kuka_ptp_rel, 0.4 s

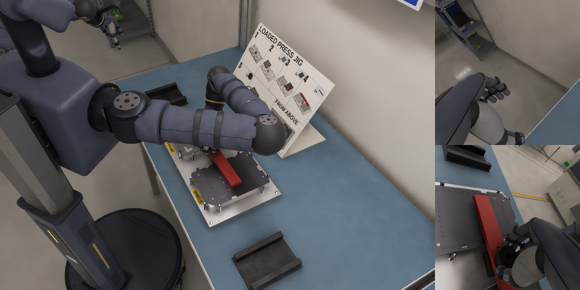R joints 91 78 -101 128 109 -109 -135, 267 -349 84, 0 0 -100, -99 -15 0, 31, tips 14 24 124, 21 69 125, 4 71 125, -13 67 122, -28 69 109. L joints 94 56 -88 123 56 -87 106, 533 213 177, 14 -22 -97, -83 -55 1, 68, tips 15 -5 125, 21 -87 125, 4 -88 125, -12 -89 122, -27 -89 109. Torso joints 681. Base. Camera -365 -689 897, 59 31 -75, 45 -89 -1

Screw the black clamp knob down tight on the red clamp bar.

R: PTP_REL {A1 -2.48, A2 11.55, A3 3.13, A4 -4.47, A5 9.89, A6 14.29, A7 24.95}
R: GRIP(15.0)
R: SET_thumb({thumb_x 1.0, thumb_y 6.1, thumb_z -2.1})
R: SET_index({index_x -0.2, index_y -3.6, index_z -1.2})
R: SET_middle({middle_x 0.8, middle_y -1.2, middle_z -1.1})
L: PTP_REL {A1 -0.02, A2 0.06, A3 0.00, A4 -0.02, A5 0.00, A6 0.07, A7 -0.05}
L: GRIP(67.5)
